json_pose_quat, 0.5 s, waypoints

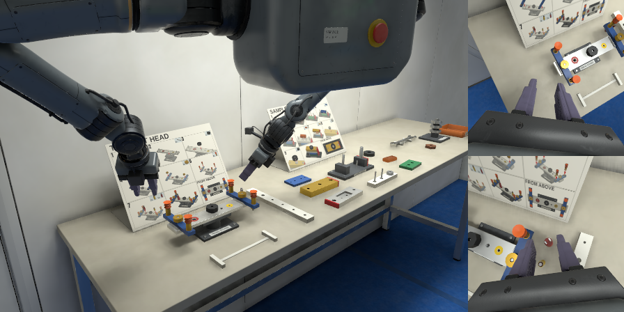R 484 -97 126, 44 40 -81, 67 -74 0, 39. L 308 296 226, 47 -21 -86, -42 -91 0, 34. Base. Camera -585 478 618, 85 -42 -33, -45 -89 -3
{"right": {"position": [0.484, -0.097, 0.126], "rotation": [0.112, -0.887, -0.343, -0.289], "gripper": 0.039}, "left": {"position": [0.308, 0.296, 0.226], "rotation": [0.057, 0.941, -0.206, 0.261], "gripper": 0.034}, "base": [0.000, 0.000, 0.000]}

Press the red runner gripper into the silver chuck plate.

{"right": {"position": [0.487, -0.094, 0.081], "rotation": [0.112, -0.887, -0.342, -0.291]}}
